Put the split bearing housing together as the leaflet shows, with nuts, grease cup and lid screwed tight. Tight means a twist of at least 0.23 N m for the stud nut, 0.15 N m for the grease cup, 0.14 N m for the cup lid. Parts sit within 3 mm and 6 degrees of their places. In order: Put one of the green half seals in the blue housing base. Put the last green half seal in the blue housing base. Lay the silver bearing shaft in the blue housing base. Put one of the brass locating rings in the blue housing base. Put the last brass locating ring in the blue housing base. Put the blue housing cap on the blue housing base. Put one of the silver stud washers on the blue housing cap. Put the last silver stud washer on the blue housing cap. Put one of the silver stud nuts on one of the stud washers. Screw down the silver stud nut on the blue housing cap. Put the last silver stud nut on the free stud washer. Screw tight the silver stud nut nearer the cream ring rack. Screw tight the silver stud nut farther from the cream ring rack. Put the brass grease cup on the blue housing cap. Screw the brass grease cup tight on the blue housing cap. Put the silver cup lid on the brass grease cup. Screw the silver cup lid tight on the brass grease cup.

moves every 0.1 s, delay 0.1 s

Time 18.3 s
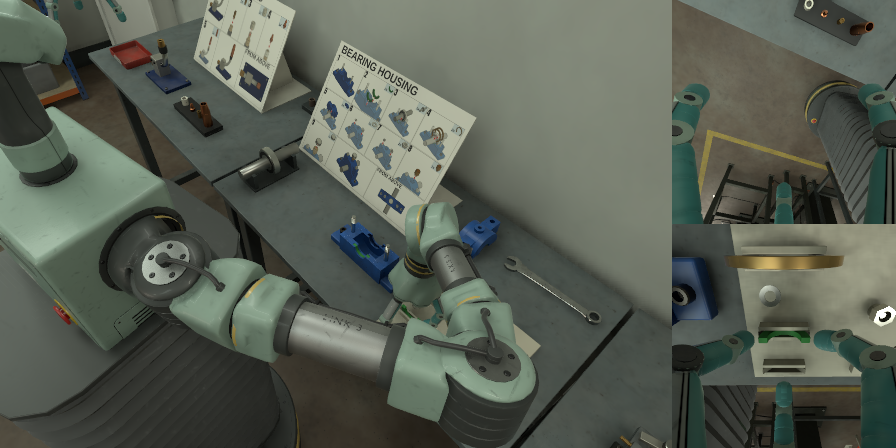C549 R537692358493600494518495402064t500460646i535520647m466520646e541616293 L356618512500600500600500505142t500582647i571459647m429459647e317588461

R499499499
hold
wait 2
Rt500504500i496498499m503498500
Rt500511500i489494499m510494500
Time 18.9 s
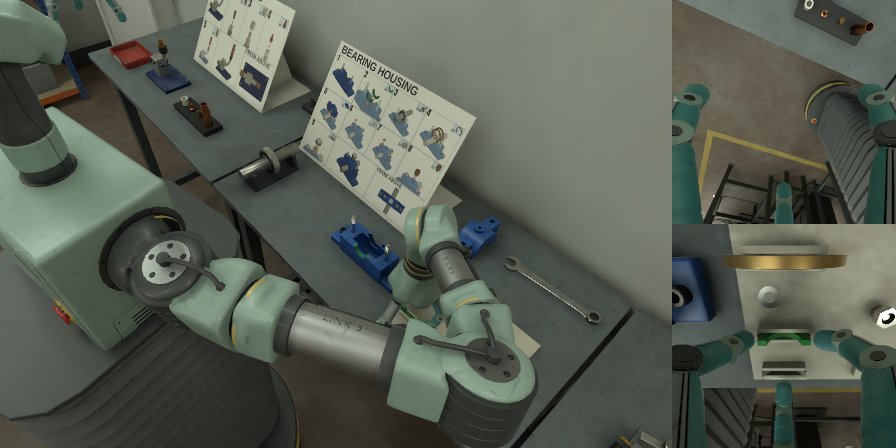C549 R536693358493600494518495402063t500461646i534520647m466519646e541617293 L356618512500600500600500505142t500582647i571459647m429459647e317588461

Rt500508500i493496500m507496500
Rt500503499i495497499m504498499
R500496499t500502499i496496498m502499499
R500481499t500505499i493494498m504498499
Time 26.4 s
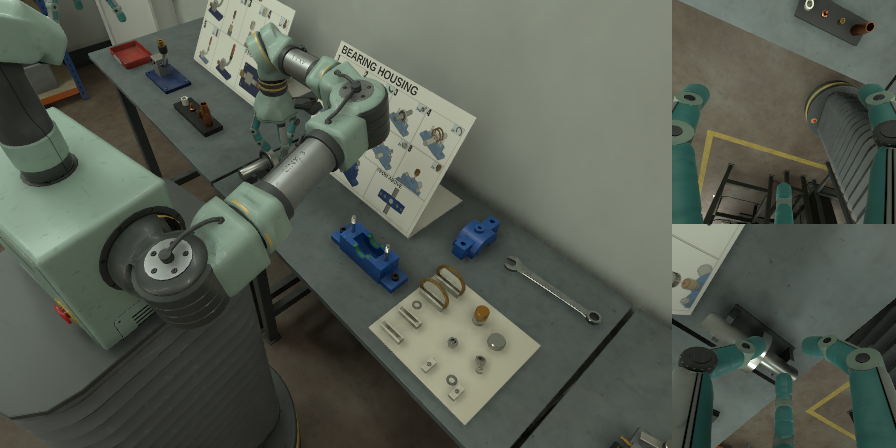C549 R466668458499600499434498425039t500472646i524514647m476513646e508606401 L355618512500600500600500505142t500582647i571459647m429459647e317588461

R475499527502513499500
R482499520501510499500
R489499512
R495499505501503500500
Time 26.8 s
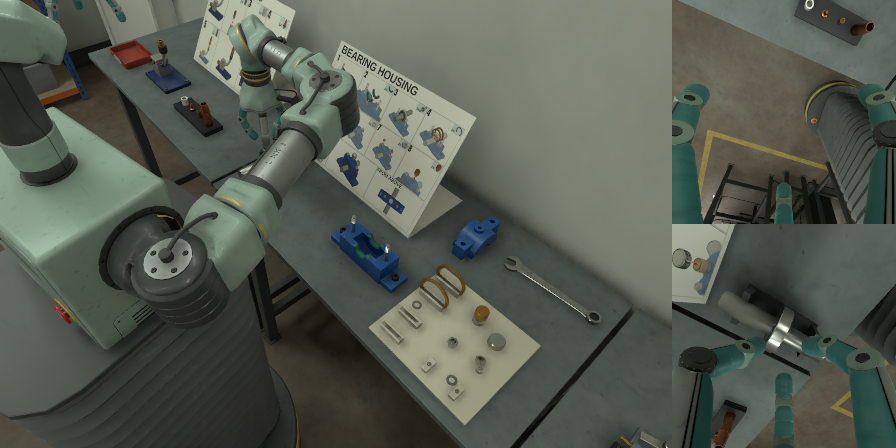C549 R459668466500600499425499434039t500472646i524514647m476513646e499607407 L355618512500600500600500505142t500582647i571459647m429459647e317588461

hold
R500498499
hold
hold
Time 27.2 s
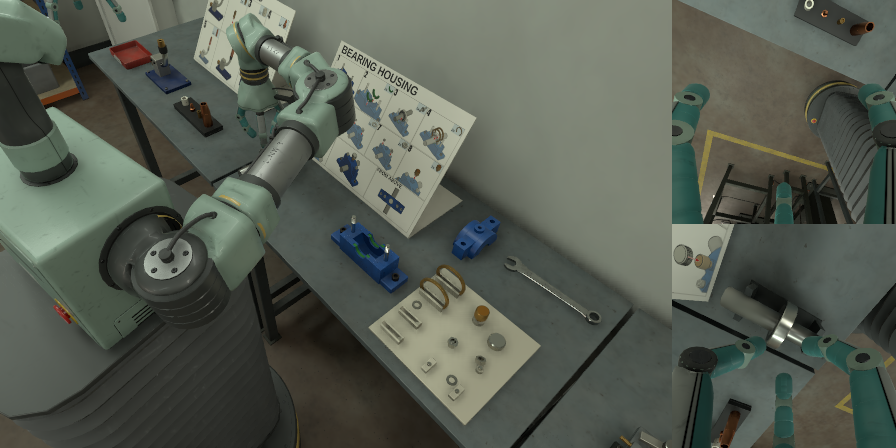C549 R459668467500600500424500435039t500472646i524514647m476513646e498607407 L356618512500600500600500505142t500582647i571459647m429459647e317588461

R499511499
R499523499
R500532499
R502531499
R502525499
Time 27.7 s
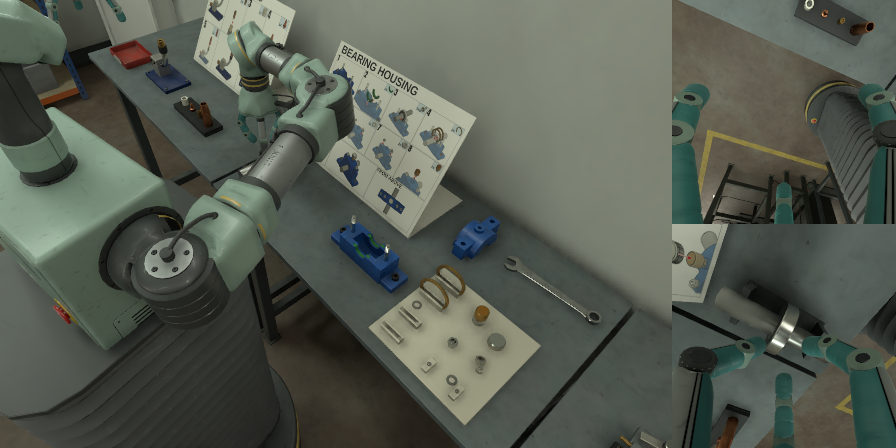C549 R459675467500600500424500435039t500472646i524514647m476513646e499612408 L355618512500600500600500505142t500582647i571459647m429459647e317588461

R501518498
R501510498
hold
hold
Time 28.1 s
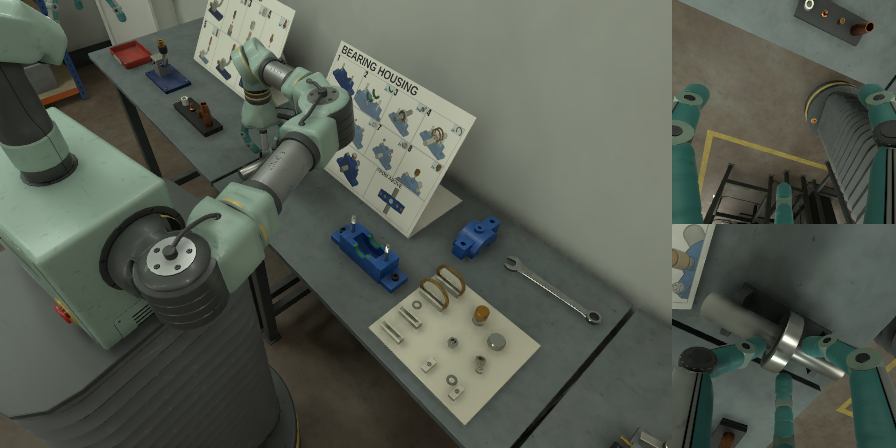C549 R459681467500600500424500435039t500472646i524514647m476513646e499616408 L356618512500600500600500505142t500582647i571459647m429459647e317588461

R500499498
R500499498
hold
Rt500508500i493495500m506497501
Rt500512500i489494500m509495501
Rt500512500i489493500m510494500
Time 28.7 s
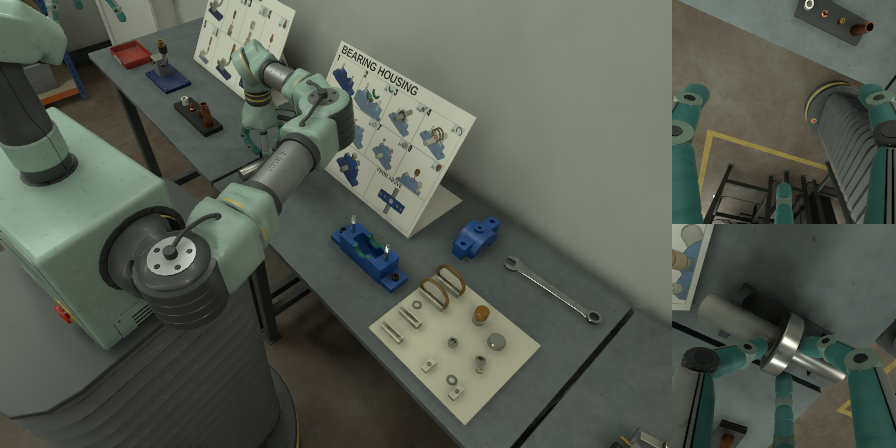C549 R459681467500600500424500435028t500479647i519511647m480511647e499616408 L356618512500600500600500505142t500582647i571459647m429459647e317588461

Rt500503499i496498498m504498498
Rt500509495i489492493m511493493
Rt500517490i480487485m519487486
Rt500522487i478484483m522485484
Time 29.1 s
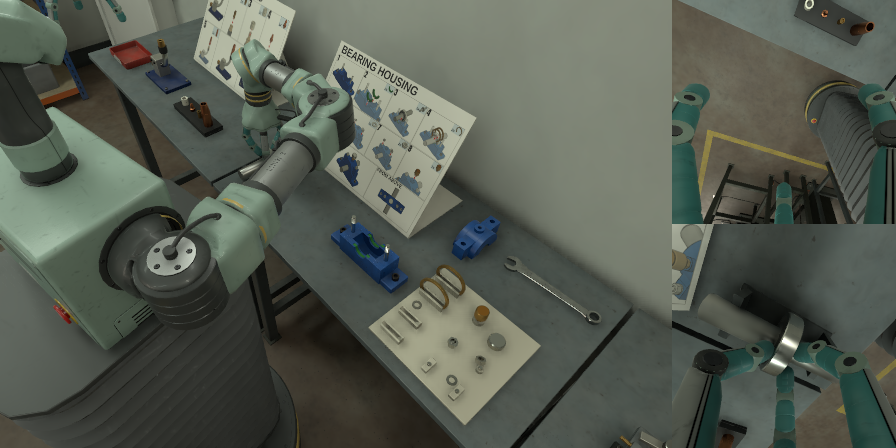C549 R459681467500600500424500435014t500481646i509509644m490509643e499616408 L356618512500600500600500505142t500582647i571459647m429459647e317588461

Ri485485488m515486489
Rt500523487i489484491m511485491
Rt500522488m510484492
Ri490483490
Ri490482490m510483491
hold
Ri491482490m509483490
hold
Rt500523487i492482491m508483491
R501497499
R501489498i493481491m506482492
R501478497
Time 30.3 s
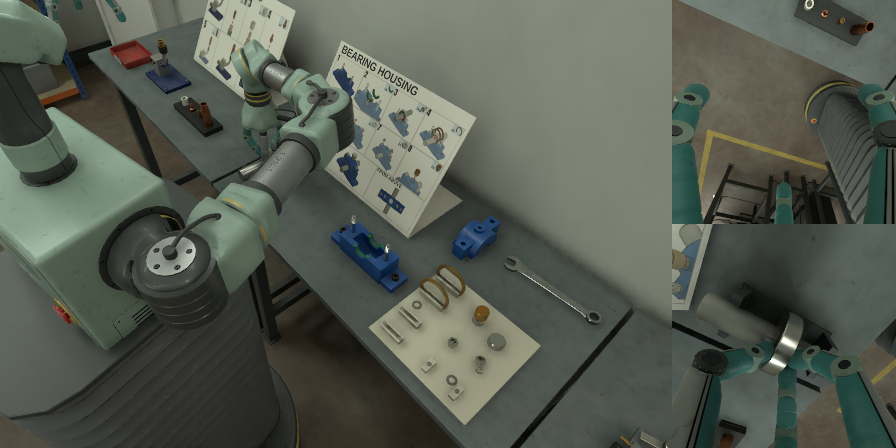C549 R459681467500600500424500435010t500481646i506508643m493508643e499616408 L355618512500600500600500505142t500582647i571459647m429459647e317588461

R500460497t500524486i494481491m506482492
R499444496
R501430494t500526485i495482491m505483492
R507428489i496482492m504483493
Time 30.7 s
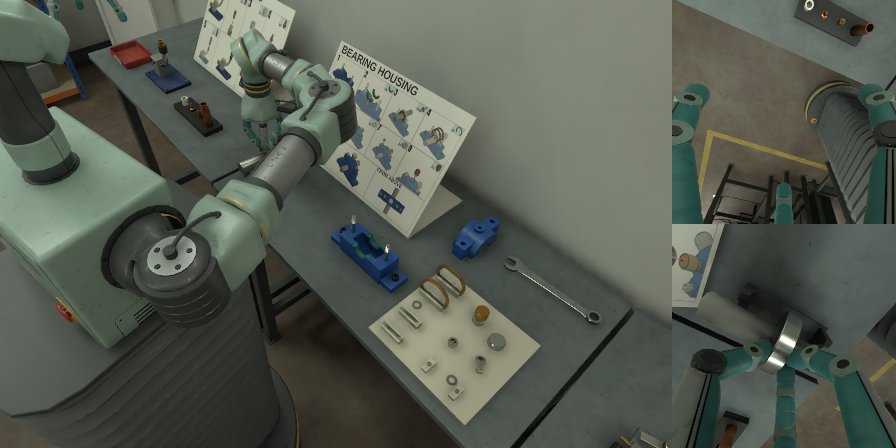C549 R460671467500600500424500435010t500479647i507506643m493506643e499607407 L356619513500600500600500505142t500582647i571459647m429459647e316588460

R518437479
R529451468i497482492m503483493
R537469459
R541481453
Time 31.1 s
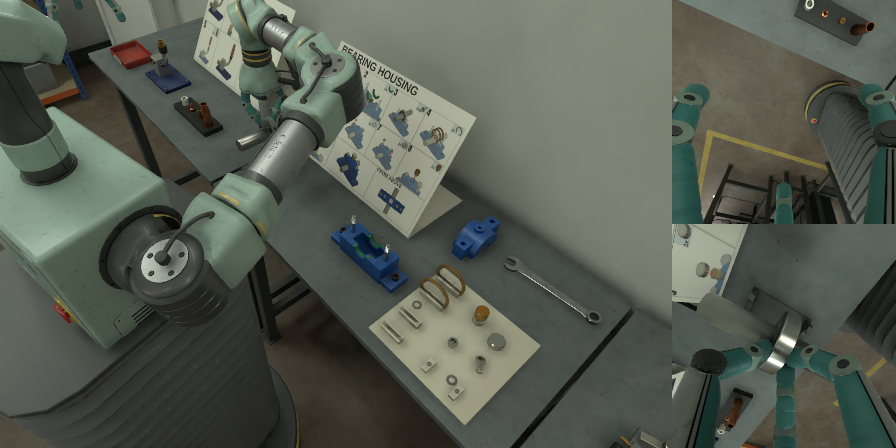C549 R465653460500600500424500435010t500479647i507506643m493506643e507596399 L355619512500600500600500505142t500582647i571459647m429459647e316588460

R543490449t500524488i483488486m517488486e547500461
R543493448e546503458
R543494447e543503455
R543495448e539500452
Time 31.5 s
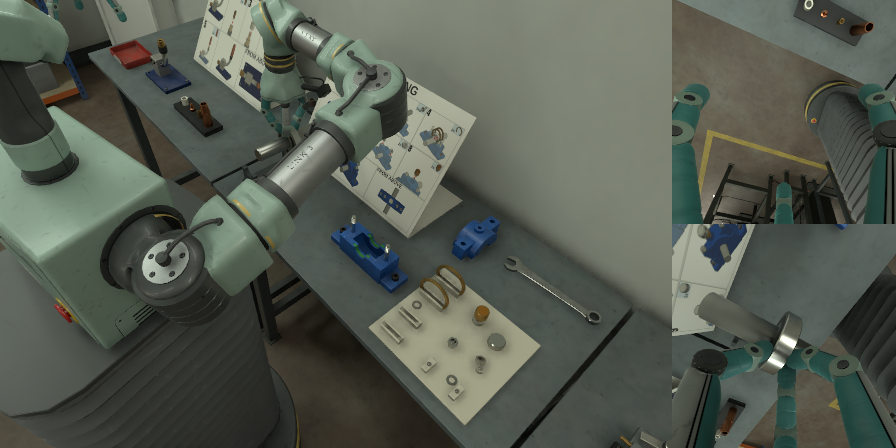C549 R477651447499600501424500435010t500480647i506507643m494507643e519596389 L356618512500600500600500505142t500582647i571459647m429459647e316587460

R543496448e536500450
R544496448e534500447
R545496448e531500445
R544496447e528500443
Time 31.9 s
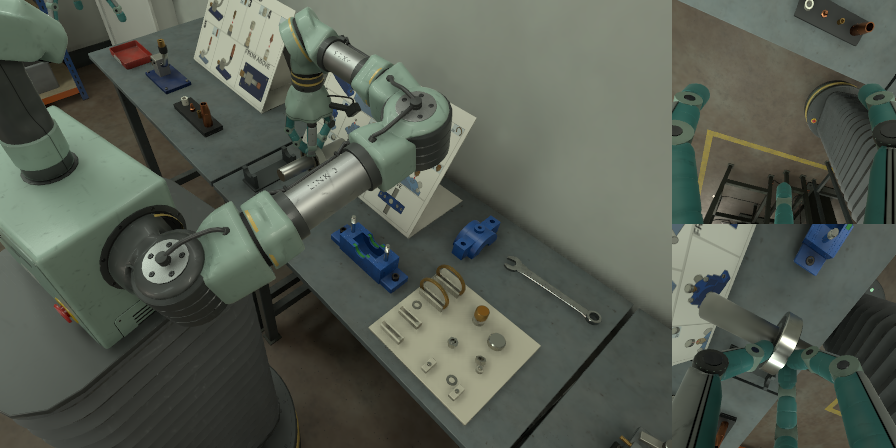C549 R491651431499600501424500435010t500480647i505507643m494507643e532597373 L356618512500600500600500505142t500582647i571459647m429459647e316588461

R543496447e524500442
R541496448e520501441
R541499448e516503440
R540503450e513506441
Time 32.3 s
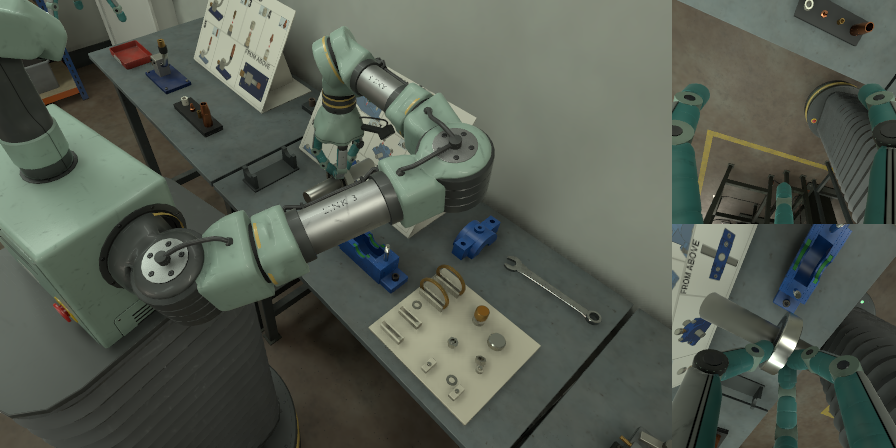C549 R507651413499600501424500435010t500480647i505507643m494507643e542598349 L356618512500600500600500505142t500582647i571459647m429459647e316588461

R535515456e511513449
R529526465e509518460
R517535477e507522476
R507538487e505522489
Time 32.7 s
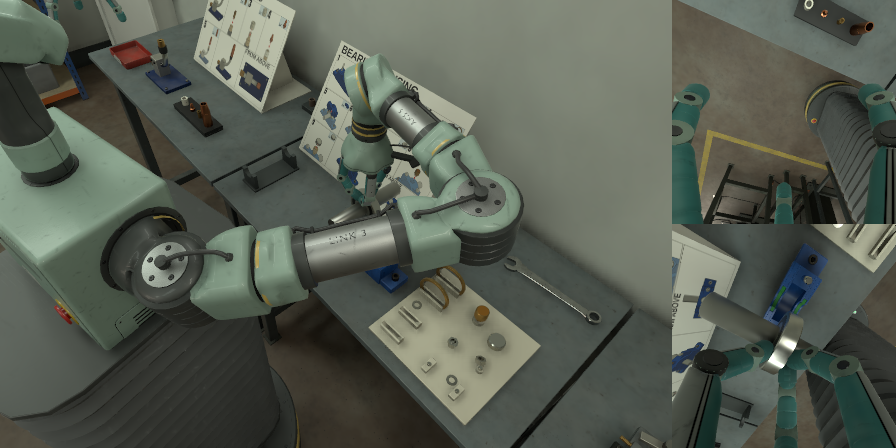C549 R518656401499600501424500435010t500480647i505507643m494507643e545601336 L356618512500600500600500505142t500582647i571459647m429459647e316588461

R501532494e503519497
R499523496e502514499
R499511497e501508500
Re500503501
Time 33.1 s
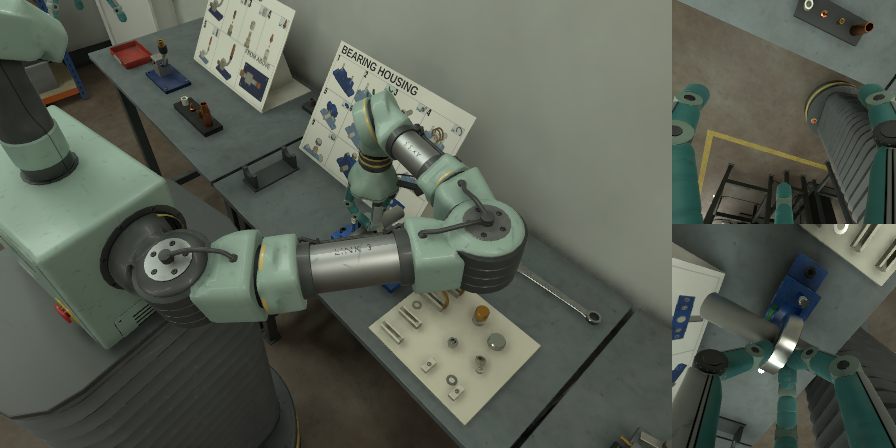C549 R520669398499600500424499435010t500480647i505507643m494507643e547609332 L356619512500600500600500505142t500582647i571459647m429459647e316588461

hold
hold
R499495499
hold
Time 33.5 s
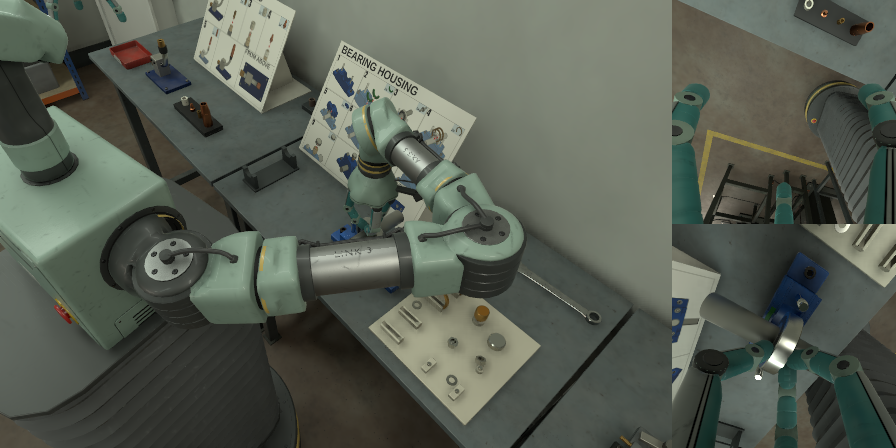C549 R520670398499600500424500435010t500480647i505507643m494507643e547609332 L356618512500600500600500505142t500582647i571459647m429459647e316588461

hold
hold
R499495499
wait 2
R498496499500500499500
R498498499501500499500
R497500499501500498500
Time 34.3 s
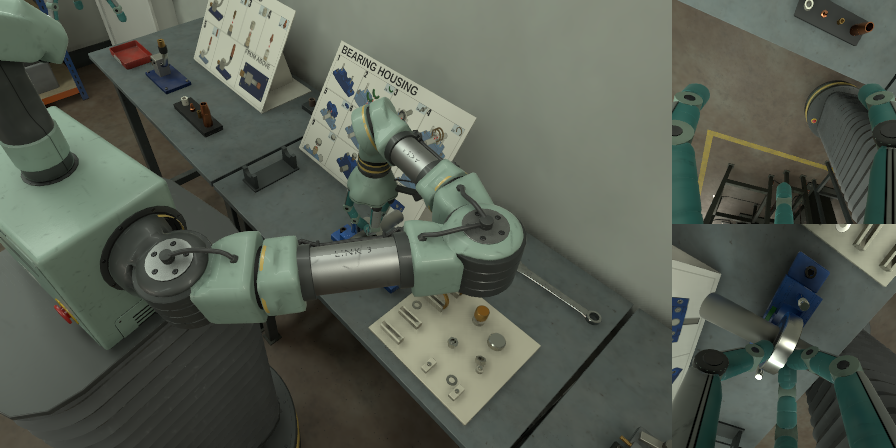C549 R520670398500600500424500435010t500480647i505507643m494507643e547609333 L356618512500600500600500505142t500582647i571459647m429459647e316588461

R498502499
R498502499501500498500
R499502499
R499502499501500498500
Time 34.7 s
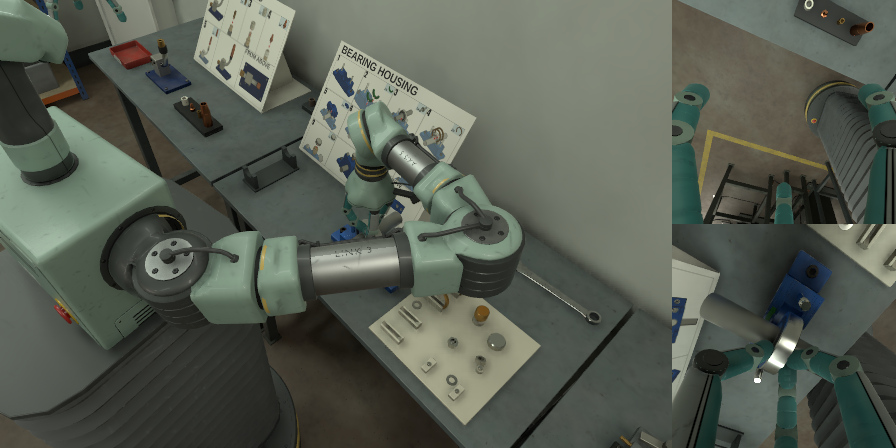C549 R519673398502600501424502435010t500480647i505507643m494507643e547610333 L356618512500600500600500505142t500582647i571459647m429459647e316588461

R499502498
R499503499502500499500
R500503499
R500503500501500499500
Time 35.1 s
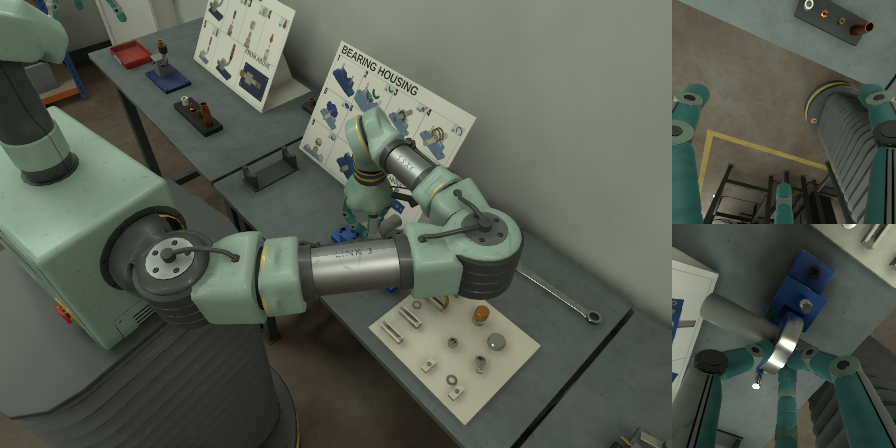C549 R519675398502600502424503435010t500480647i505507643m494507643e547612333 L356618512500600500600500505142t500582647i571459647m429459647e316588461

R500503500
R499503499
R499503499
R499502498
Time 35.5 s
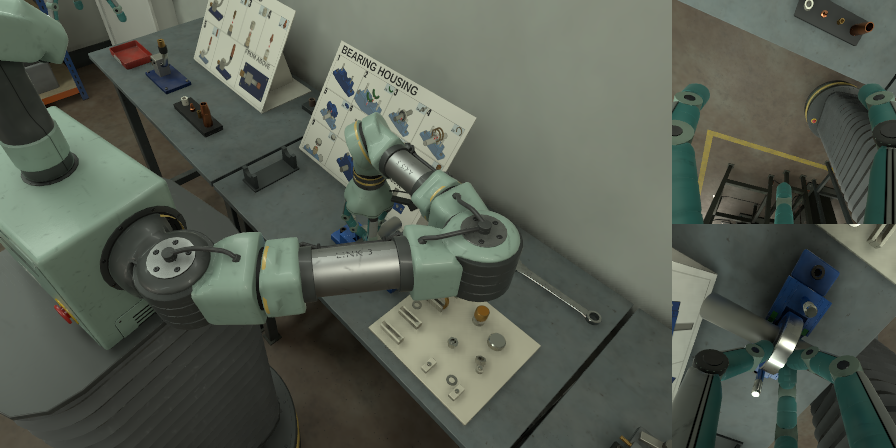C549 R519677398503600502424504435010t500480647i505507643m494507643e547613333 L356618512500600500600500505142t500582647i571459647m429459647e316588461

R499502498
R499502497
R499502497
R499502497
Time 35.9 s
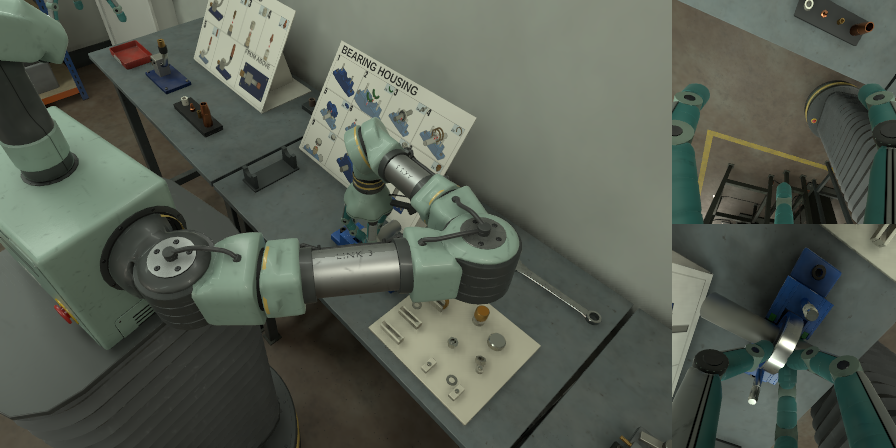C549 R519680398503600502424504435010t500480647i505507643m494507643e547615333 L356618512500600500600500505142t500582647i571459647m429459647e316588461

R499503498
R499503499m515487487
R500495499
hold
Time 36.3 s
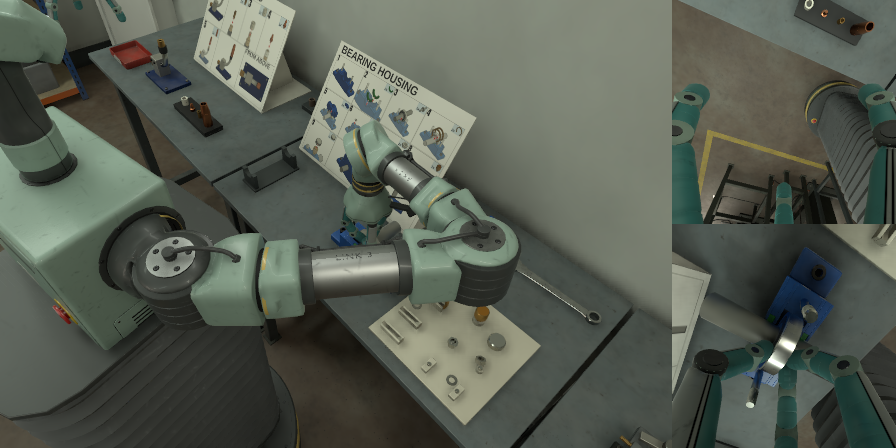C549 R519680398503600503424504435009t500480647i505507642m494507642e547615333 L355618512500600500600500505142t500582647i571459647m429459647e316588461

hold
hold
hold
R499495498
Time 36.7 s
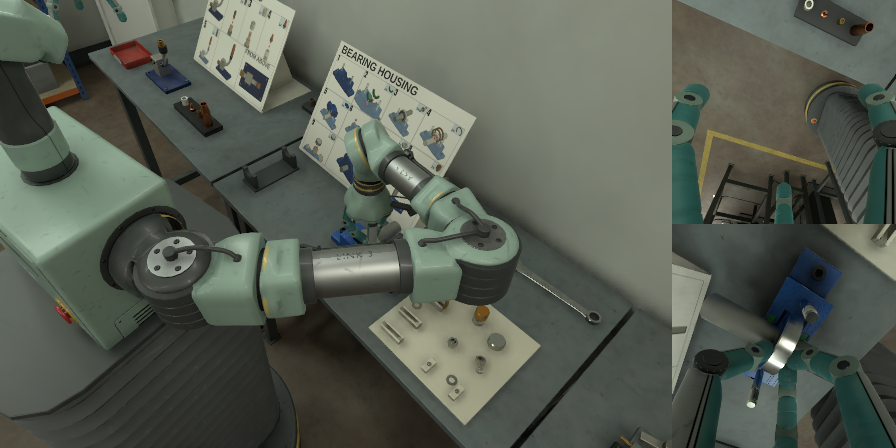C549 R519680398503600502424504435009t500480647i505507643m494507642e547615333 L356618512500600500600500505142t500582647i571459647m429459647e316588461

R499499498t500515493i490491492m510491492
Rt500504498i497498498m503498498
Rt500499500i501500500m499500500
Rt500498500i502501500m498501500
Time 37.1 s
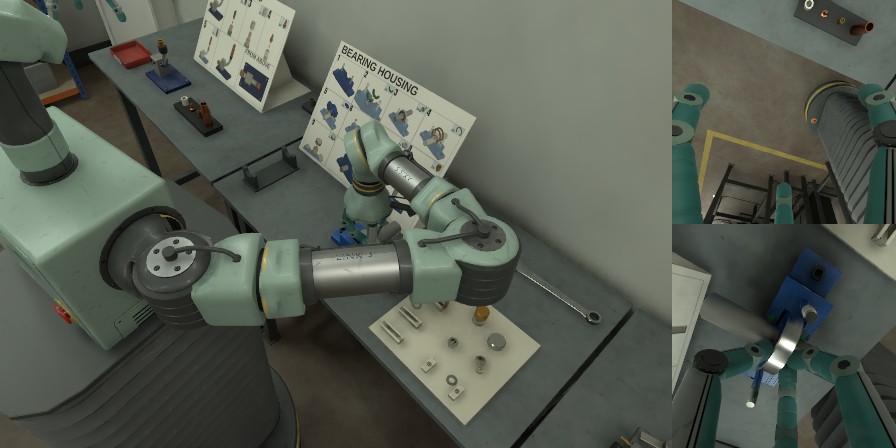C549 R519680398503600502424504435012t500479647i506508643m493508643e547615333 L356618512500600500600500505142t500582647i571459647m429459647e316588461

Rt500497500i503501500m497501500
Rt500496500i506503501m494503501
Rt500493499i512505502m489504502
Rt500497500i512504503m488504503
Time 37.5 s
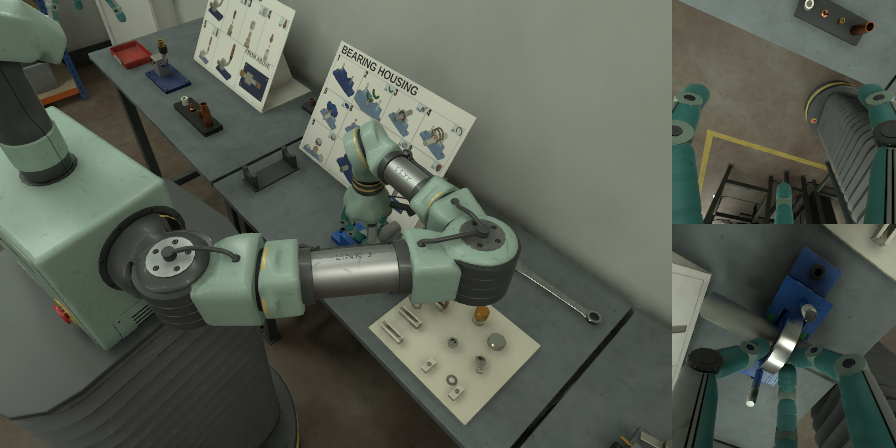C549 R519680398503600502424504435024t500474647i512511644m487511644e547615333 L356618512500600500600500505142t500582647i571459647m429459647e316588461

Ri510502502m491503502
Rt500501500m494501502
Ri503501501
Rm498500501
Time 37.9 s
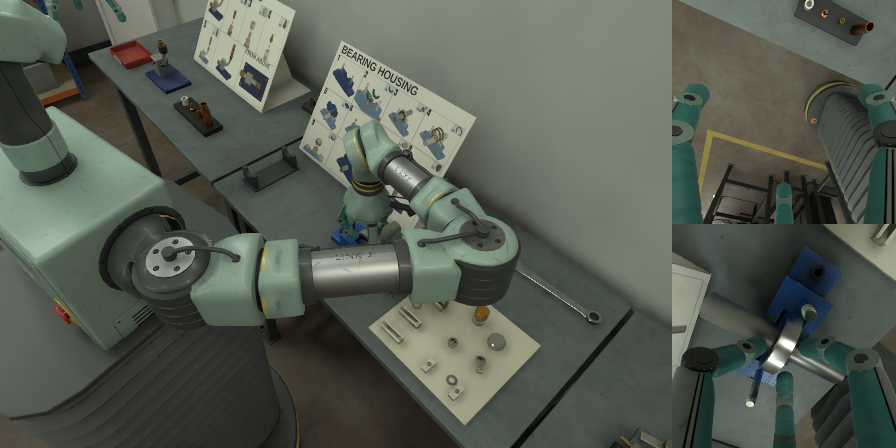C549 R519680398503600502424504435037t500473647i523513647m477513647e547615333 L356618512500600500600500505142t500582647i571459647m429459647e316588461

Ri501500501
Ri501500500
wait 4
R501499499
hold
hold
hold
R501485497
R504470495
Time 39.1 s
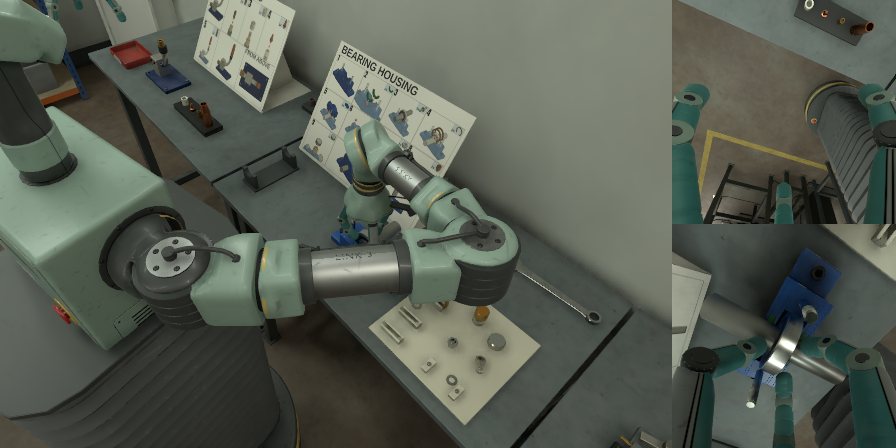C549 R519680398503600502424504435038t500473647i523513646m477513647e547615333 L356618512500600500600500505142t500582647i571459647m429459647e316588461

R515460490500500501500
R528460484
R541469479499500502500
R550480475
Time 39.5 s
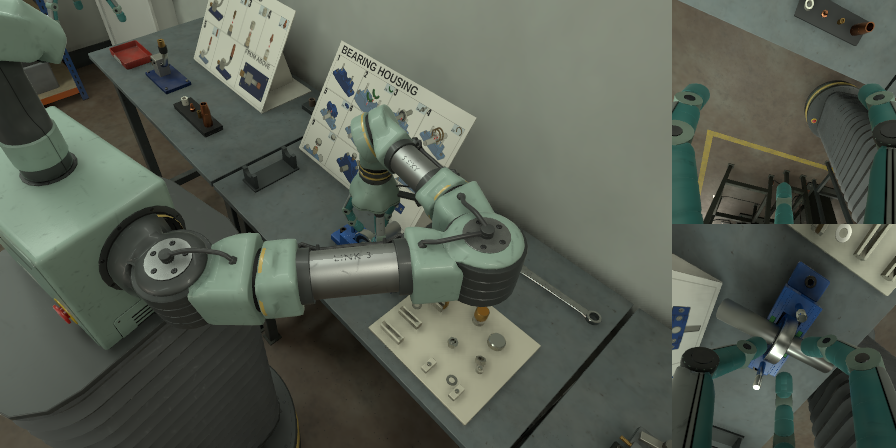C549 R524669395503600502424503435038t500473647i523514646m477513647e547608326 L355618512500600500600500505142t500582647i571459647m429459647e316588461

R556493474499500502500
R558502474499500502500
R556509476
R553514477
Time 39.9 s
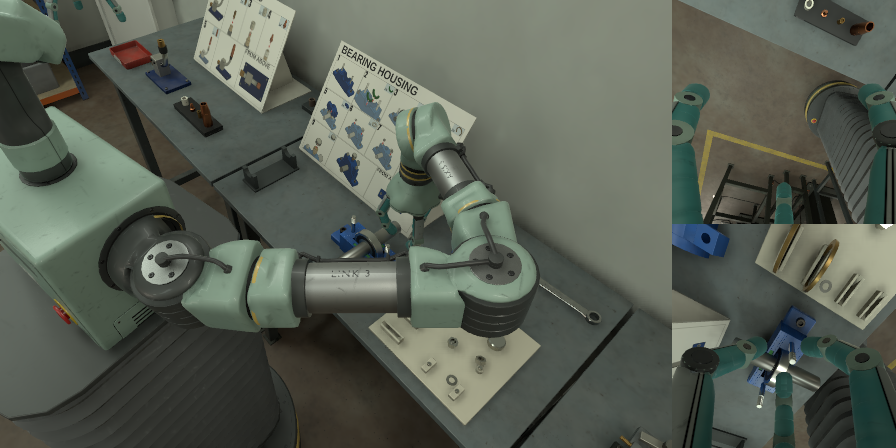C549 R542667388500600501424501435038t500473647i523513646m477513647e546609316 L356618512500600500600500505142t500582647i571459647m429459647e316588461

R545517480499500500500
R538518482
R528515486
R521511489
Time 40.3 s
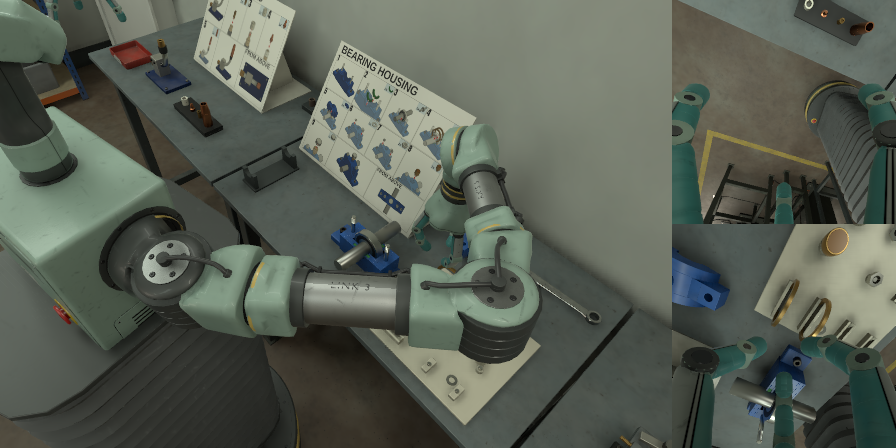C549 R556672382499600500424499435038t500473647i523513646m477513647e546611311 L356618512500600500600500505142t500582647i571459647m429459647e316588461

R513505494
R506502496
hold
hold
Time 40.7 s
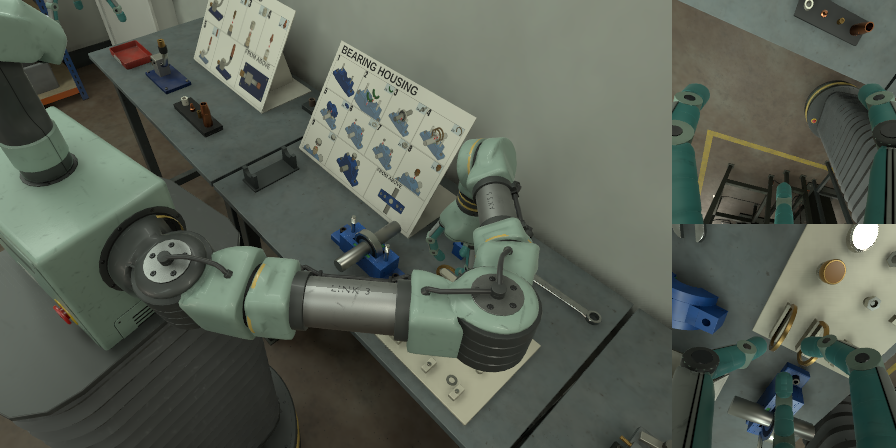C549 R561674380499600500424499435038t500473647i523513646m477513647e546612311 L356618512500600500600500505142t500582647i571459647m429459647e316588461

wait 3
R499499500
hold
hold
Rt500497501i503501501m497502501
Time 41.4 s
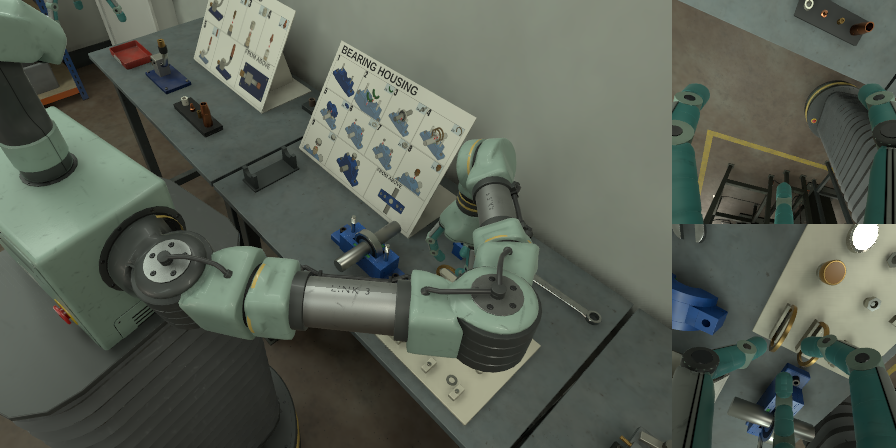C549 R561675380500600500424500435038t500473647i523513646m477513647e546612311 L356618512500600500600500505142t500582647i571459647m429459647e316588461

Rt500484504i514508504m486508504
Rt500469504i531518504m469518504
Rt500456500i539523500m459523499
Rt500464497i533519497m466520496
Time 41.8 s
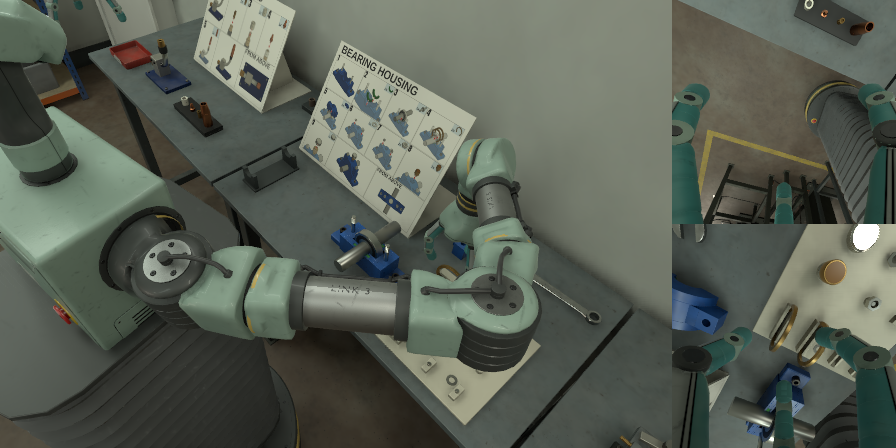C549 R561675380500600500424500435101t500442651i551529651m449529652e546612311 L356618512500600500600500505142t500582647i571459647m429459647e316588461

Ri520512495
Rt500489497
Rt500494498
hold
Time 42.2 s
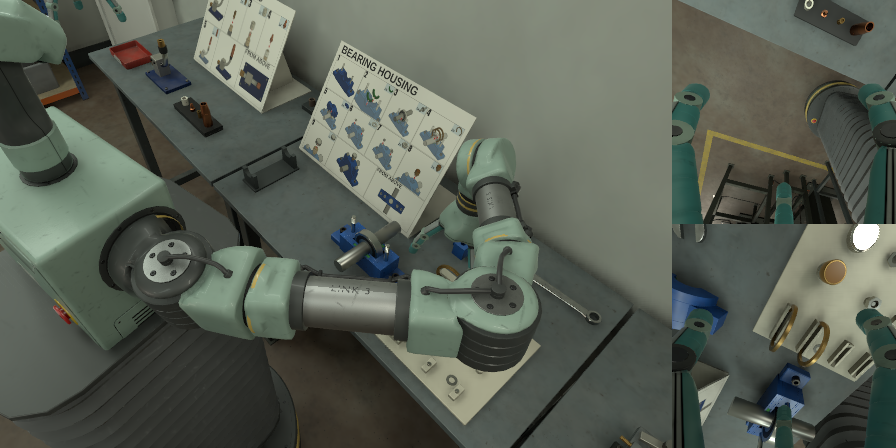C549 R561675380500600500424500435142t500418647i570541647m430541647e546612311 L356618512500600500600500505142t500582647i571459647m429459647e316588461

Rt500510500i494497500m505497499
Rt500514500i489494500m510494499
Rt500512500i490494500
Rt500508500i491494500m509494500
